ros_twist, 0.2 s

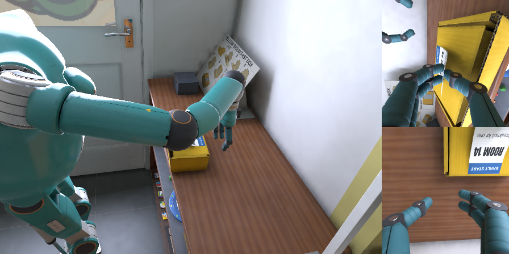R 565 -220 900, 0 1 -100, 24 97 0, 46, tips 0 -32 145, 12 31 147, -12 31 147. L 457 -94 856, 84 -23 -50, -50 7 -86, 0, tips 0 4 145, 12 -9 146, -12 -11 146. Base. Camera 88 -826 1533, 40 69 -61, 89 -44 8

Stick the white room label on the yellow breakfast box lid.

right_twist: {linear: {x: 0.000, y: 0.000, z: 0.000}, angular: {x: 0.00, y: 0.00, z: 0.00}}
right_gripper: {position: 0.046}
right_thumb: {thumb_x: 0.000, thumb_y: 0.000, thumb_z: 0.000}
right_index: {index_x: 0.000, index_y: 0.000, index_z: 0.000}
right_middle: {middle_x: 0.000, middle_y: 0.000, middle_z: 0.000}
left_twist: {linear: {x: -0.001, y: 0.000, z: -0.003}, angular: {x: 0.00, y: 0.00, z: 0.00}}
left_gripper: {position: 0.000}
left_thumb: {thumb_x: 0.000, thumb_y: 0.000, thumb_z: 0.000}
left_index: {index_x: 0.000, index_y: 0.000, index_z: 0.000}
left_middle: {middle_x: 0.000, middle_y: 0.000, middle_z: 0.000}
cmd_vel: {linear: {x: 0.000, y: 0.000}, angular: {z: 0.00}}
